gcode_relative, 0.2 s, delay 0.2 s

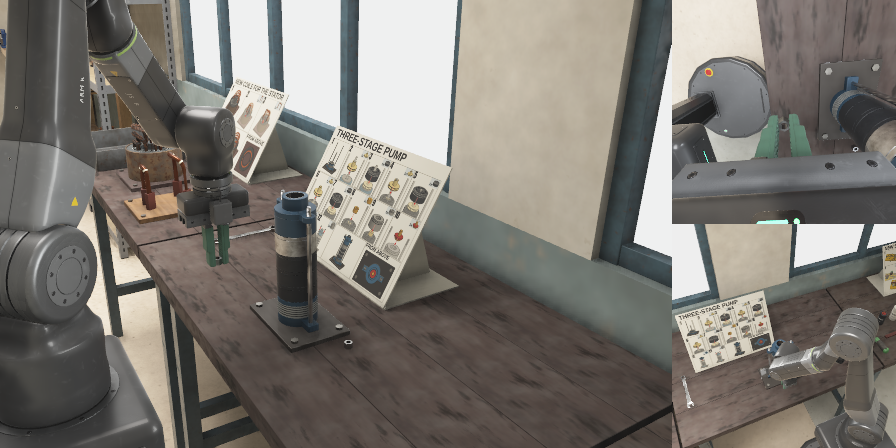R 358 190 150, 0 1 -100, 100 1 0, 12. Base. Camera 32 -769 606, 47 80 -37, 86 -51 0

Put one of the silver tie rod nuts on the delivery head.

G91 G1 X5.7 Y0.3 Z22.8 A-0.1 B0.1 C8.0 S0.4
